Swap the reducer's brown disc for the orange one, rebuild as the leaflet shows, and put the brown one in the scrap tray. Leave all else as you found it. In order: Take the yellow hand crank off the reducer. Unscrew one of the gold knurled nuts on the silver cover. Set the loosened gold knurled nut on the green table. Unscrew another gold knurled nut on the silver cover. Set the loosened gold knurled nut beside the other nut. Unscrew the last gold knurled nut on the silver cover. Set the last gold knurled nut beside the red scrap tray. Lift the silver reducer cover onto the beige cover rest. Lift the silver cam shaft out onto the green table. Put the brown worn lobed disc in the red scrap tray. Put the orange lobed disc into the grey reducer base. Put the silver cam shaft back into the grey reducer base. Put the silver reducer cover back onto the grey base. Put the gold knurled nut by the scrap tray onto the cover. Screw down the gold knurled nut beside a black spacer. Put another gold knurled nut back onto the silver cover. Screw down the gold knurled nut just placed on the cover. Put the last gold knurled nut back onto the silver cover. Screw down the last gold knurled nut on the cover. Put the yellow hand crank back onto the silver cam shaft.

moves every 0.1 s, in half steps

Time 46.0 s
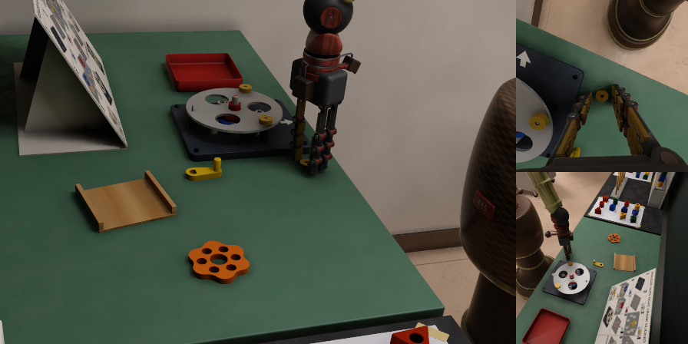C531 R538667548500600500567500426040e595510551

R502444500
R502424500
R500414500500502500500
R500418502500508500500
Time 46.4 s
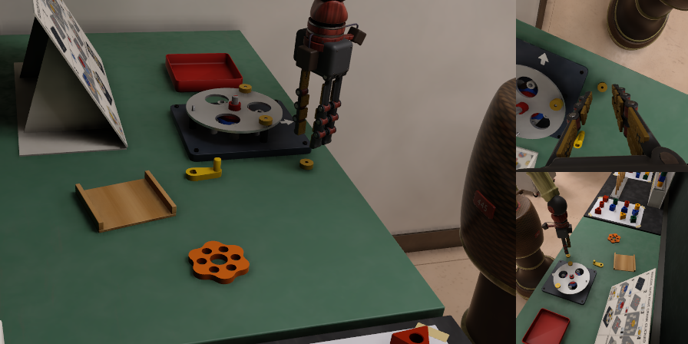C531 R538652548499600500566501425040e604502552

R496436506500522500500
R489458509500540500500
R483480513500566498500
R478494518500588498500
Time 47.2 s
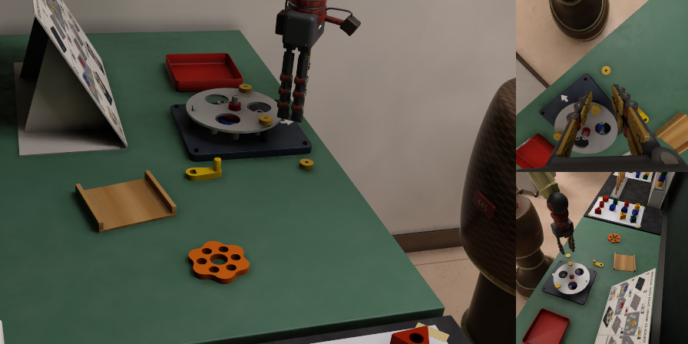C531 R529645555501600500458501409040e604500554

R472496522500616502500
R472498522500616502500
R474498524500614500500
R474496522500612500500
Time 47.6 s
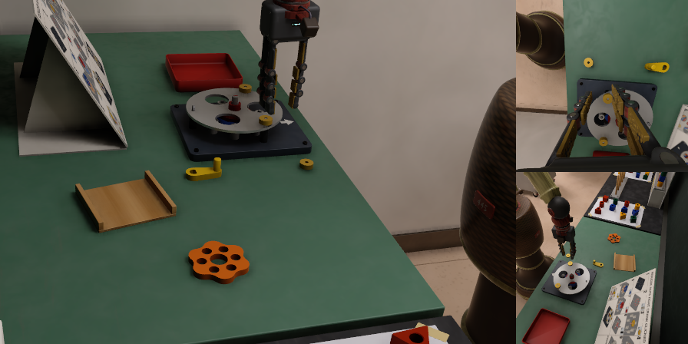C531 R523645560501600500405501470040e600503557

R476496520500604502500
R481498516502590502500
R487508513502566500500
R491520507500542500500
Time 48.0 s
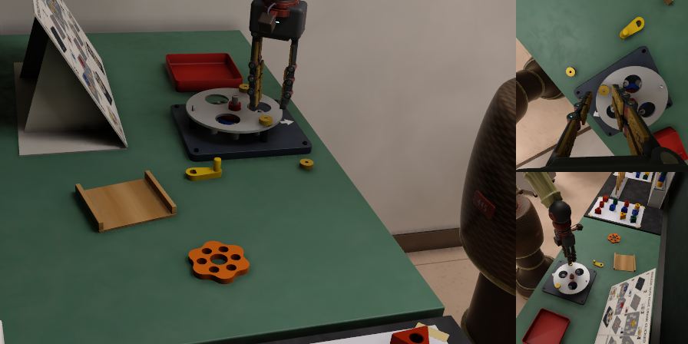C531 R519645563501600500403501524040e597505558

R498534504500520502500
R500540500500508502500
R502532498
R502520498500500500475
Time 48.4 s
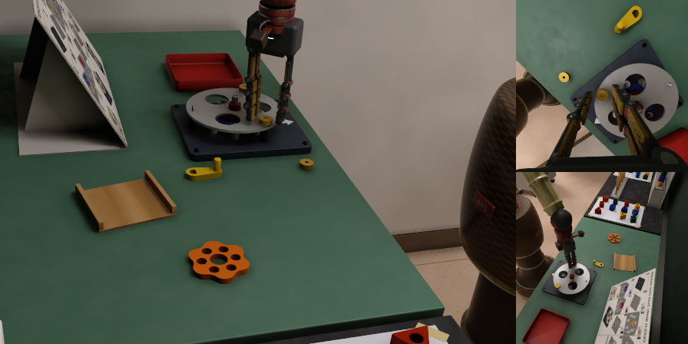C531 R518654563501600500406501533040e592509559

hold
hold
R504496500
hold
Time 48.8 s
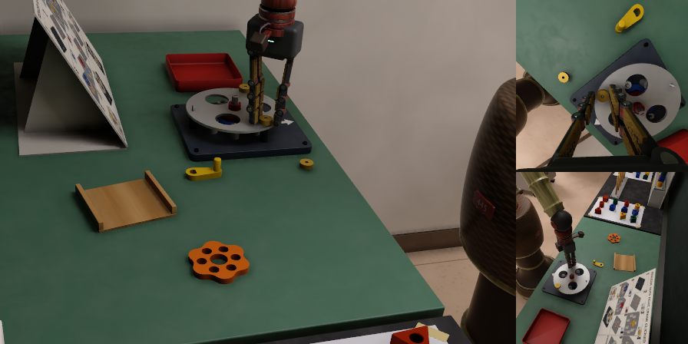C531 R518655564500600500406500533026e592510559

hold
hold
hold
hold
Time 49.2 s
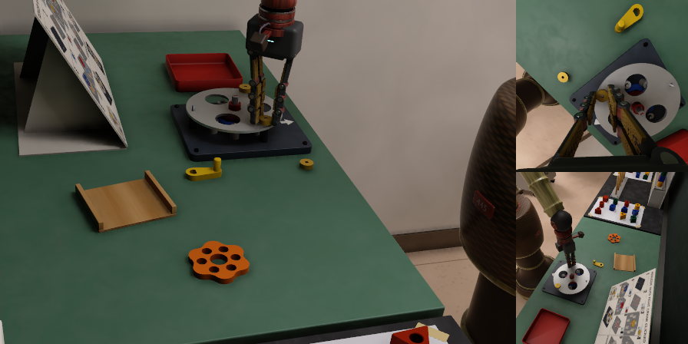C531 R518655564500600500406500533023e592510559

hold
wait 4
R502496498500456500500
R502496498500412500500
R502496498500392500500
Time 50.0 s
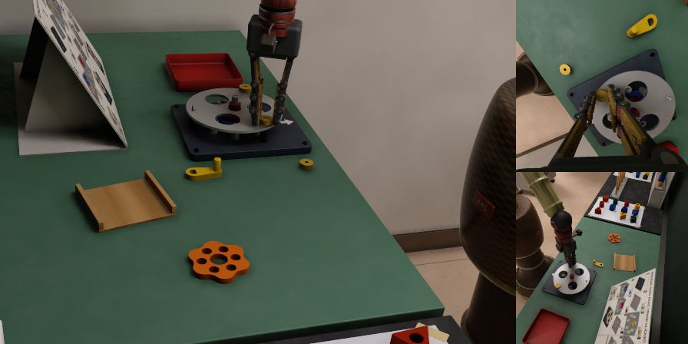C531 R518655564500600500401500513023e592510559

R502496498500392500500
R502496498500390500500
R502498498500390500500
R502498496500392500500
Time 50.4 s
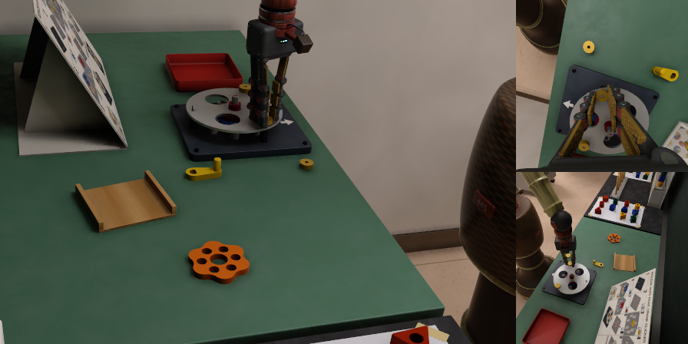C531 R518655564500600500427500432023e592510559

R502498496500392500500
R504498496500390500500
R504498496500390500500
R504498496500392500500
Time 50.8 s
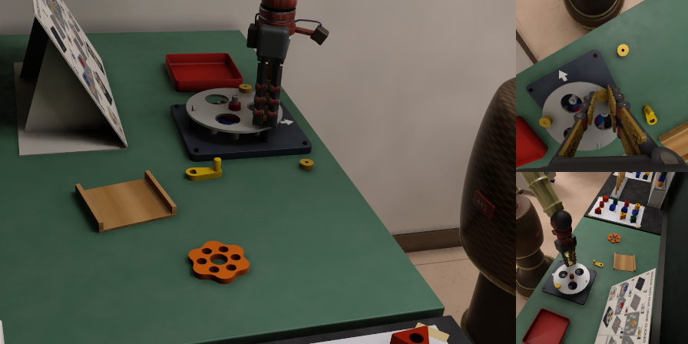C531 R518655564500600500497500400023e592510559

R504498496500392500500
R504498496500392500500
R504498496500390500500
R504498496500390500500
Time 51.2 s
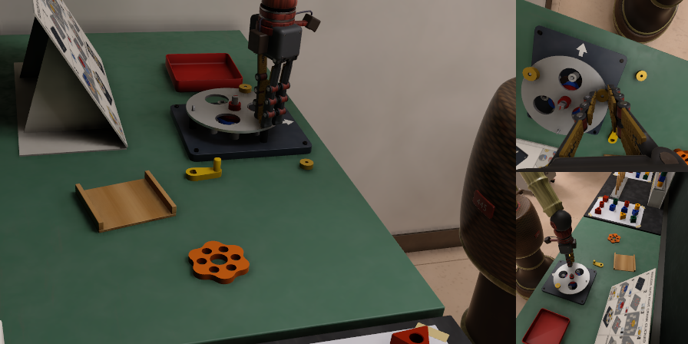C531 R518655564500600500568500427023e592510559

R504498496500392500500
R504498496500392500500
R504498496500392500500
R504498496500390500500
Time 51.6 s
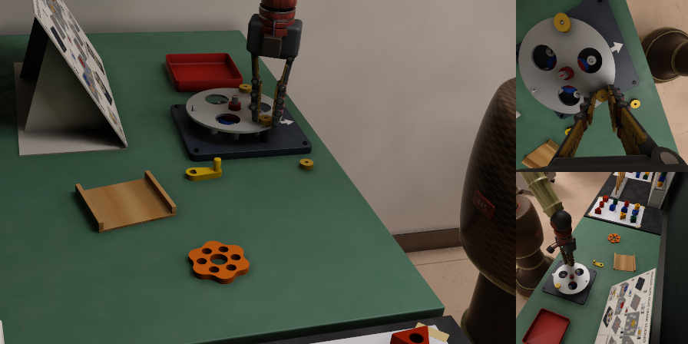C531 R518654564500600500599500487023e592510559

R506498497500390500500
R506498499500392500500
R506498499500392500515
R504498498500390500511
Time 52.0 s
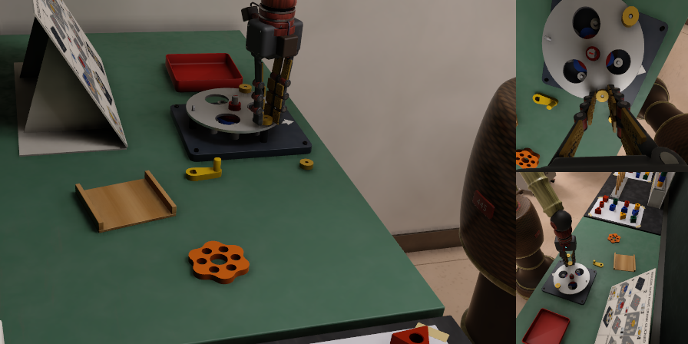C531 R518654564500600499573500568023e592510559

R504498498500398500500
R504496498500434500500
R502494500500482500500
R502496500500542500500
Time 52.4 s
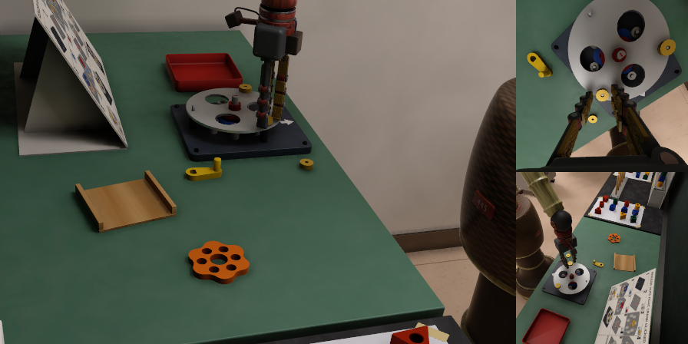C531 R518654563500600499534500594035e592510559

R502496500500588500500
R502496498500610500500
R502496498502614500500
R502498498502614500500
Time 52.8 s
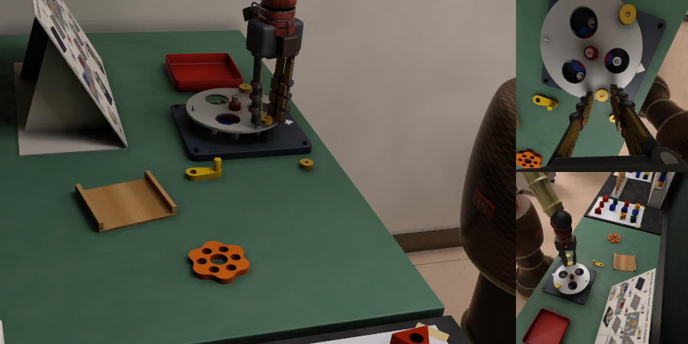C531 R518654563500600500587500549034e592510559

R502498500500614502500
R502496500500614502500
R504496500500614500500
R504496498500614500500
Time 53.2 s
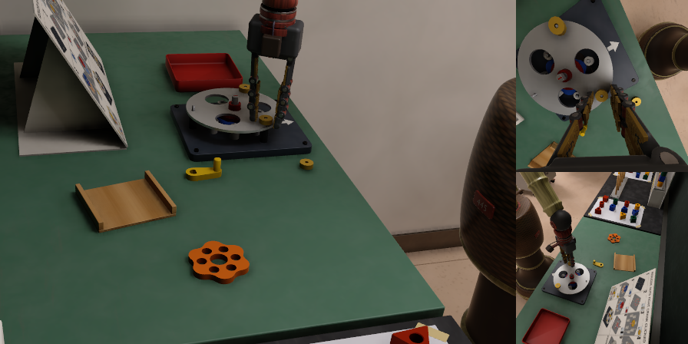C531 R518654564500600500595500470034e592510559

R502496498500614500500
R502496498500614500500
R502496500500614500500
R502498500500614500500
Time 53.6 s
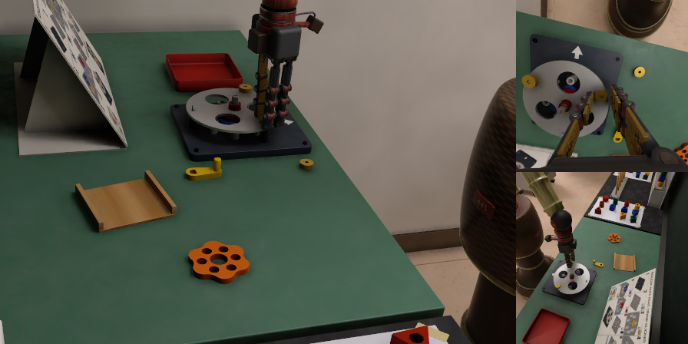C531 R518654563500600500543500410034e592510559

R502496500500614500500
R502496498500614500500
R502496498500614502500
R504498498500614502500
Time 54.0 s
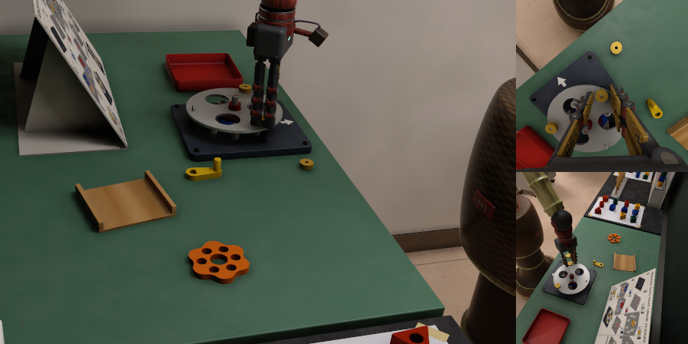C531 R518654563500600500463500407034e592510559

R504496500500614500500
R502496500500614500500
R502496500500614500500
R502498498500614500500
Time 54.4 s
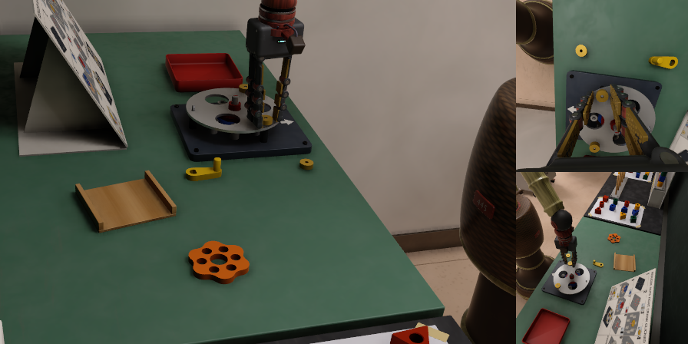C531 R518654563500600501407501464034e592510559

R502496498500614502500
R502496498500614502500
R504496500500614500500
R504498500500614500500
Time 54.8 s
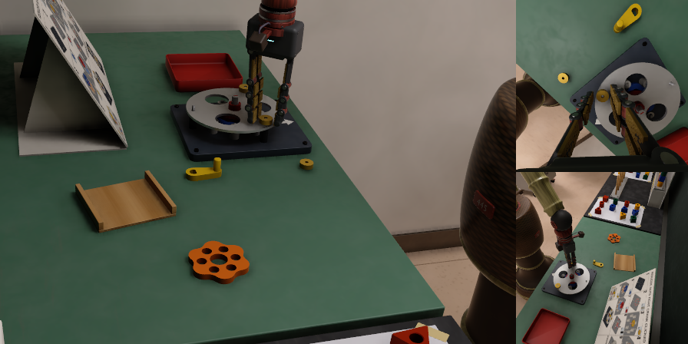C531 R518654563501600500410500544034e592510559

R502498498500614500481
R502496498500614502500
R502496498500606502500
R502496500500568500500
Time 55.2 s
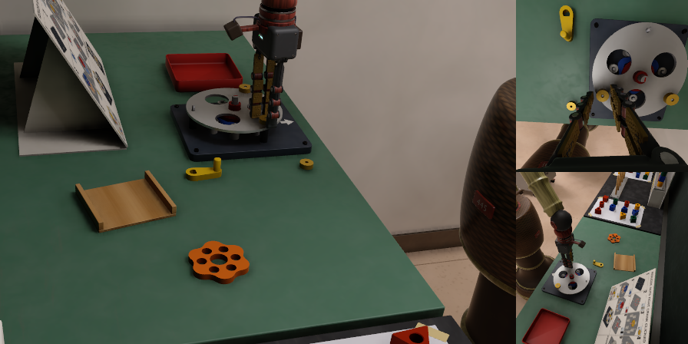C531 R518654563500600500461500592034e592510559

R502496500500526500500
hold
hold
hold
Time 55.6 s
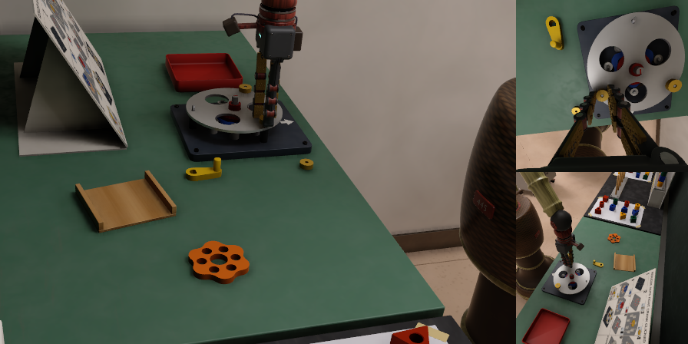C531 R518654564500600500481500598023e592510559

hold
R502496498500454500500
R502496498500408500490
R502496498500388500500
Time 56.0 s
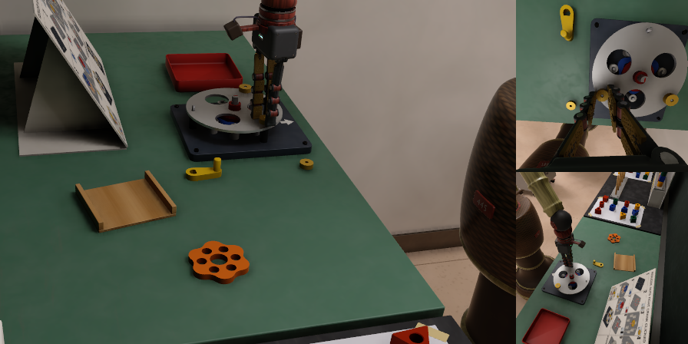C531 R518654564500600500451500587023e592510559

R502496498500388500500
R502496498500386500500
R502498496500386500500
R502498496500386500500
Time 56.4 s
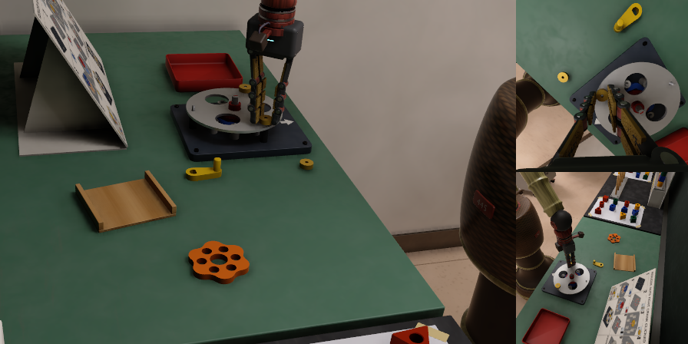C531 R518654564500600500403500524023e592510559

R502498496500386500500
R502498496500386500500
R504498496500386500500
R504498496500386500500
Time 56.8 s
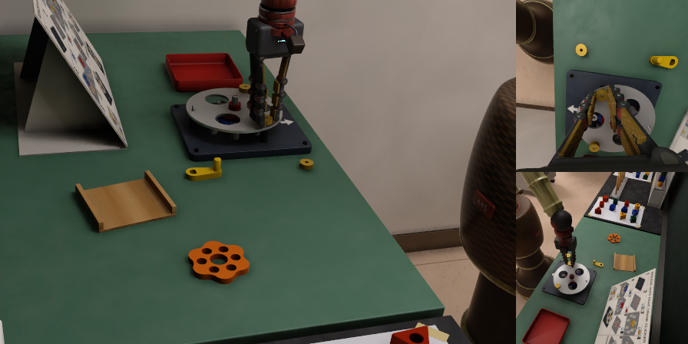C531 R518654564500600501416500446023e592510559

R504498496500386500500
R504498496500386500500
R504498496500384498500
R504498496500384498500
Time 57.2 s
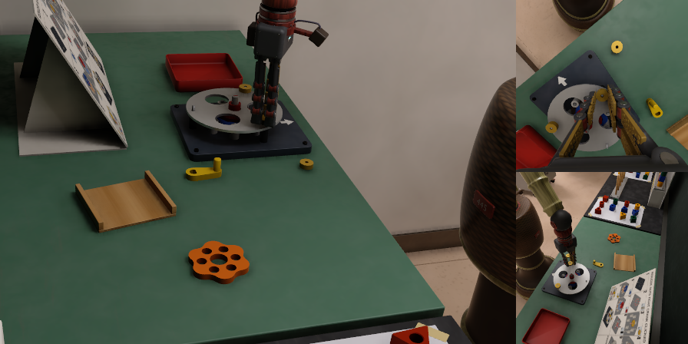C531 R518654564500600500483500401023e593510559

R504498496500386498500
R506498497500386500500
R506498497500386500500
R506498497500386500500
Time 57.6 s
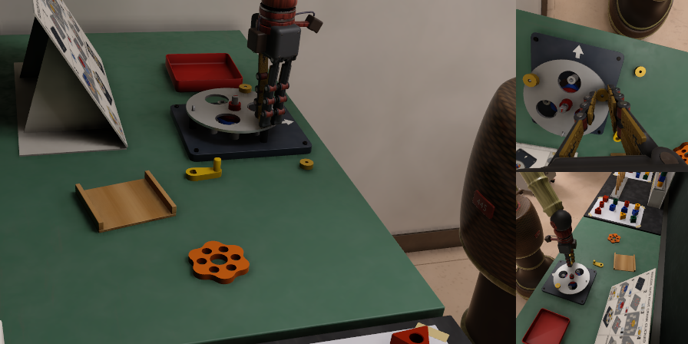C531 R518654564499600500561500421023e593510559

R506498499500386500500
R506498499500386500500
R506498499502386500500
R506498499502386500500
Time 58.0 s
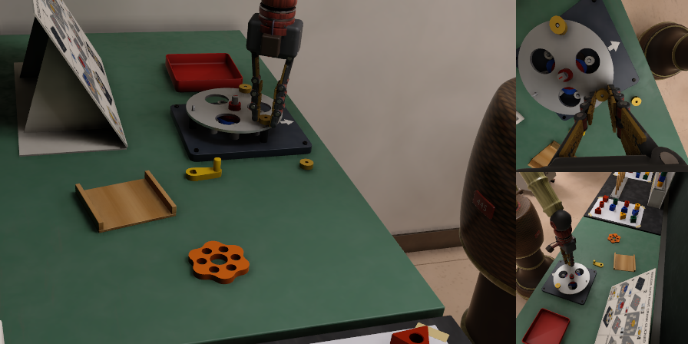C531 R518654563500600499600500491023e593510559

R504498498502386500500
R504498498500386500500
R504498498500386500514
R504498498500386500511
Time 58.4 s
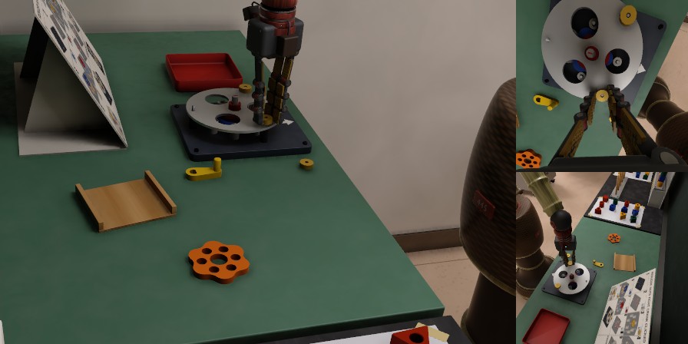C531 R518654563500600500575501567023e593510559

R504498498500394500500
R504498498500432500500
R502496498500480500500
R502494500500542500500
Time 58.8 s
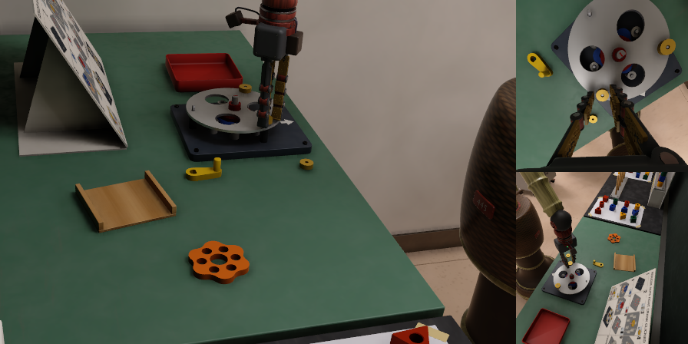C531 R518654563500600499534501594034e592510559

R502496500500588500500
R502496500500610500500
R502496500500614500500
R502496500502614500500
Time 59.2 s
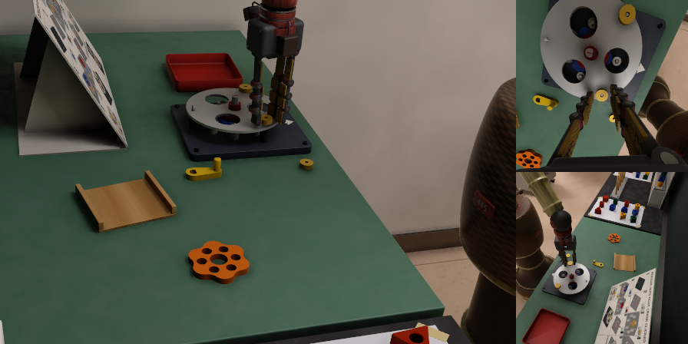C531 R518654563500600499581500558034e593510559

R502498498502614500500
R502496498500614500500
R502496498500614500500
R502496500500614500500
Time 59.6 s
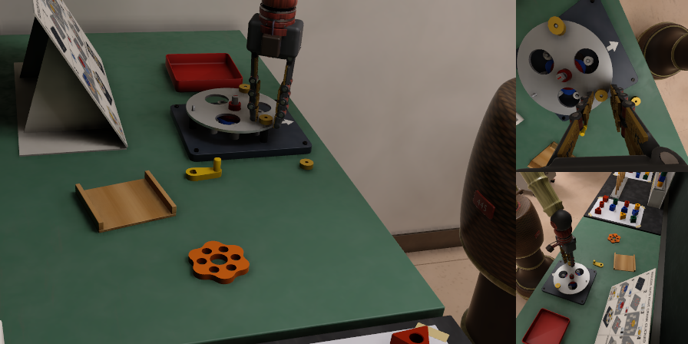C531 R518654563500600500595500470034e593510559

R502496500500614502500
R502496500500614502500
R504496498500614500500
R502496498500614500500
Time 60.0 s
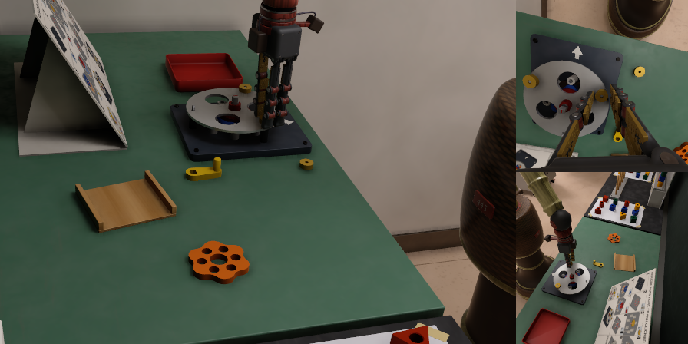C531 R518654564499600500552500414034e593510559

R502496498500614500500
R502498500500614500500
R502498500500614500500
R502496500500614500500
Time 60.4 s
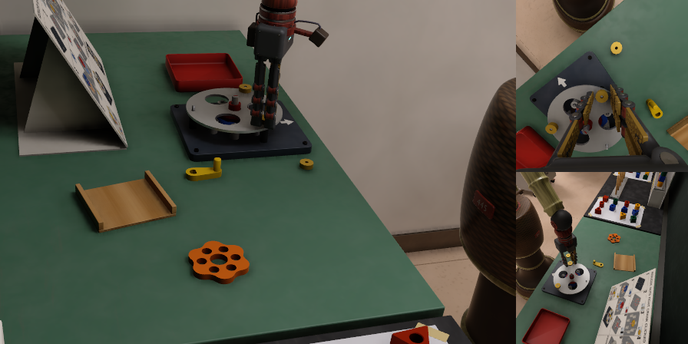C531 R518654563500600500463501407034e592510559

R502496498500614500500
R502496498500614502500
R504496498500614502500
R504496500500614500500
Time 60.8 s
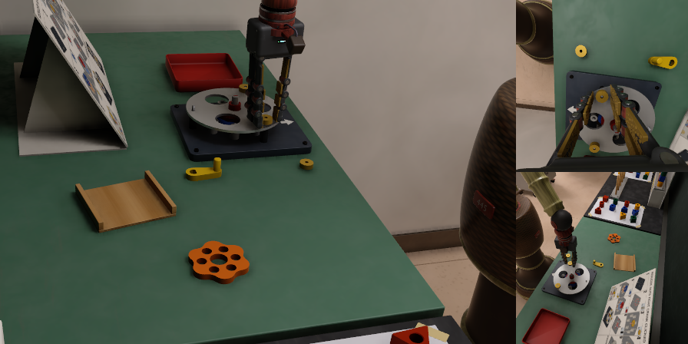C531 R518654563500600500407500464034e593510559

R502496500500614500500
R500496500500614500500
R502496498500614500500
R504496498500614502500
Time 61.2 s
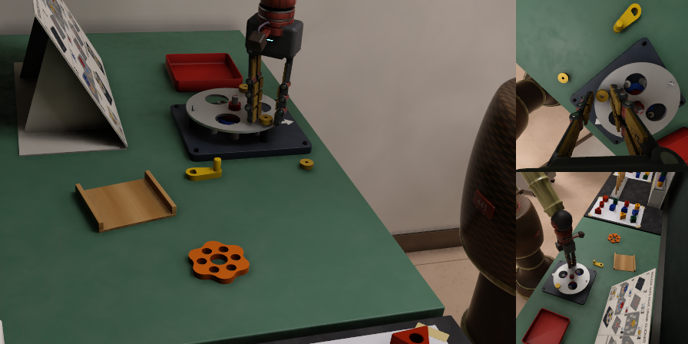C531 R518654564501600500406501535034e592510559

R504498498500614502481
R502498500500614500500
R500496500500606500500
R502496498500568500500
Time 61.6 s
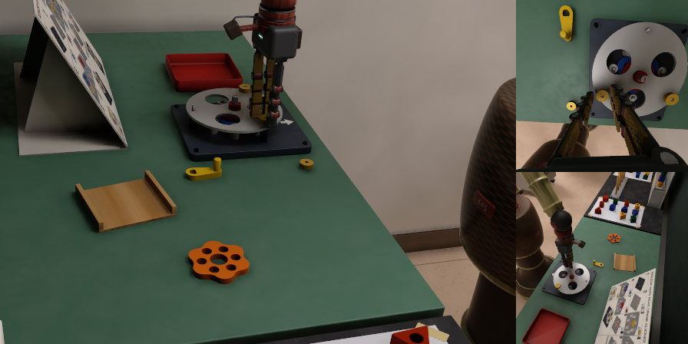C531 R518654564501600500462501592034e592511559

R504496498
hold
hold
hold
